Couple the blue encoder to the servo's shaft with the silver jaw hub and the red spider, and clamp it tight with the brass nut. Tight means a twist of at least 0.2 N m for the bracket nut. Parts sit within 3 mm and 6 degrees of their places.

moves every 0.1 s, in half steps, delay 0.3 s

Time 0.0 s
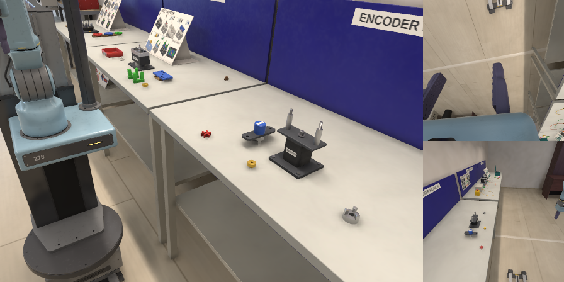C530 R401537396501600500583500556072e365486469

hold
B502500503
B509500510
B518500520
B527500530
B535499540
B542497549
B548495556
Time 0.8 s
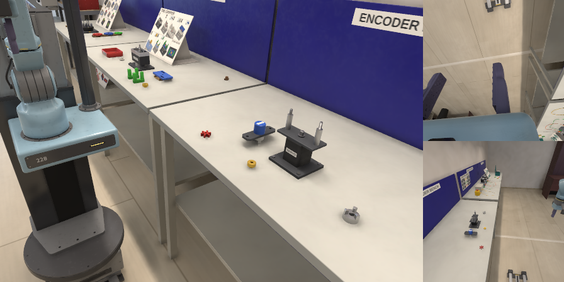C530 R408537394501600500580500560072e368486467

B554493563
B558490569
B560486573
B561483576
B561479577
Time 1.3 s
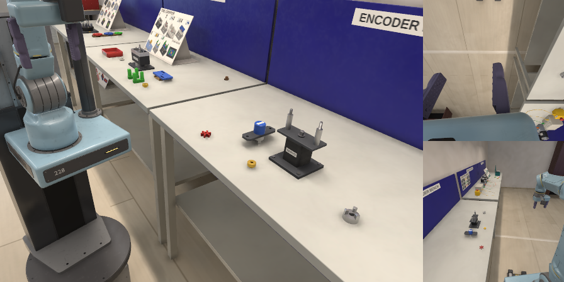C530 R442537387500600500566500575072e386486451

B559475578
B556473578
B552471577
B545470572
B539471567
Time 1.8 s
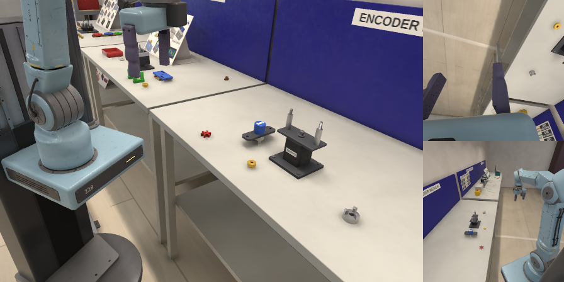C530 R483537385500600500542500591072e412486431

B534473562
B528475555
B522478547
B516482538
B511487528
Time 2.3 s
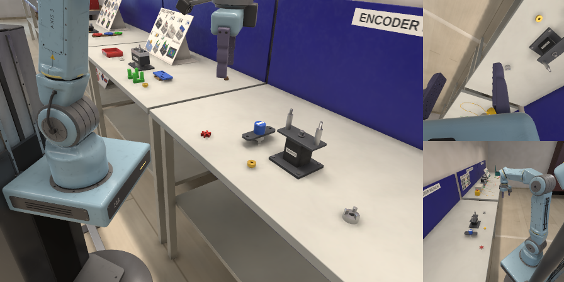C530 R511537390500600500517500599072e432486416

B507491518
B503495509
hold
hold
hold
